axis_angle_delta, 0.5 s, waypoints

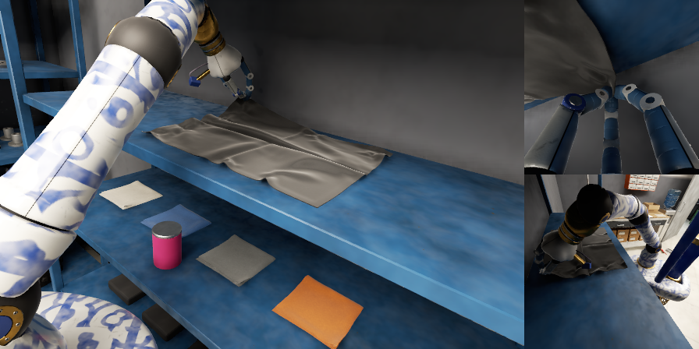R 373 601 1287, 56 37 -75, 10 86 50, 0, tips 0 -5 147, 7 6 148, -5 3 147. Camera 295 -276 1424, 15 91 -39, 99 -13 10

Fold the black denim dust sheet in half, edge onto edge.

position: -2.4 -2.3 3.6; rotation: 0.70 0.19 -0.69 30.0; gripper: 5.3; thumb: 0.0 3.4 -2.7; index: -3.9 -2.4 -4.2; middle: 3.8 -2.2 -4.1
